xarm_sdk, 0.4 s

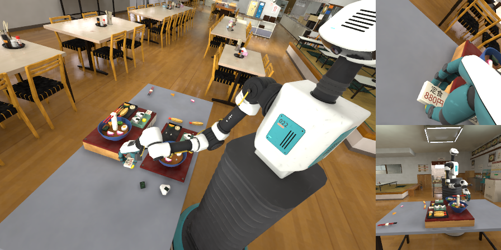R 457 -378 882, 0 0 -100, 75 -66 0, 31, tips 15 23 124, 24 69 126, 6 69 125, -10 43 56, -22 42 51. Base. Camera 575 161 1602, -47 -61 -64, -86 49 17
arm.set_servo_cartesian([457.3, -378.2, 882.5, 180.0, 0.2, 48.8])
arm.set_gripper_position(273)
arm.move_thumb(15.2, 23.3, 124.5)
arm.move_index(24.0, 68.9, 125.8)
arm.move_middle(6.1, 69.5, 125.1)
arm.move_ring(-9.9, 42.8, 55.6)
arm.move_little(-21.9, 41.8, 50.8)
base.move(0.0, 0.0, 0.0)

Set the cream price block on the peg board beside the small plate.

arm.set_servo_cartesian([458.3, -378.1, 882.0, 180.0, 0.2, 48.8])
arm.set_gripper_position(145)
arm.move_thumb(17.4, 42.1, 119.5)
arm.move_index(22.6, 59.2, 123.1)
arm.move_middle(5.7, 61.5, 122.8)
arm.move_ring(-10.0, 42.2, 55.7)
arm.move_little(-21.3, 41.5, 51.3)
base.move(-4.0, 1.1, -2.4)
